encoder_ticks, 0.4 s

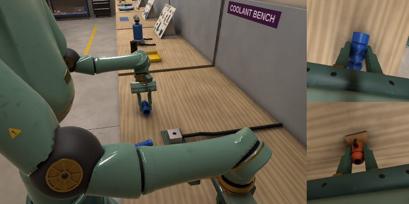R joints 30 20 -19 57 56 -98 38, 476 -330 906, 0 0 -100, 6 100 0, 24. L joints 10 -3 9 77 55 -110 114, 386 181 888, -2 -40 -91, -100 6 -1, 31. Torso joints 548. Base. Camera 272 -537 1388, 17 82 -54, 97 -22 -3
2388,2271,1833,2694,2684,935,2476,24,2167,2013,2146,2926,2672,792,3345,31,548,0,0,2048

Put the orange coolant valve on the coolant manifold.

2361,2229,1843,2843,2714,772,2628,14,2135,2018,2118,3042,2692,758,3284,0,549,0,0,2048
